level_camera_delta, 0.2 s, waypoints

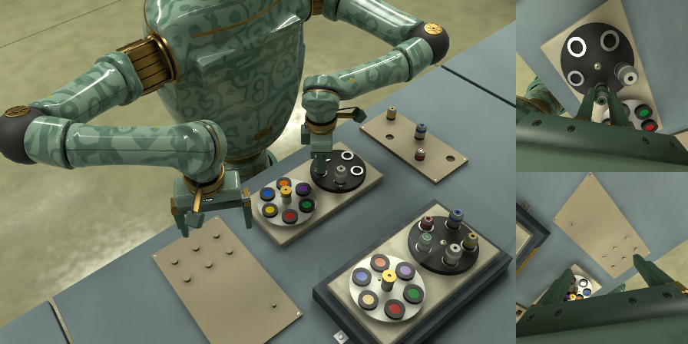R -138 722 523, 0 100 0, -99 0 -11, 108. L 81 843 777, 1 100 -1, -8 -1 -100, 25. Camera 1764, -6 74 67, 100 8 0

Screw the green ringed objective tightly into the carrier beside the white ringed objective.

R500500500 L500499501500500500514
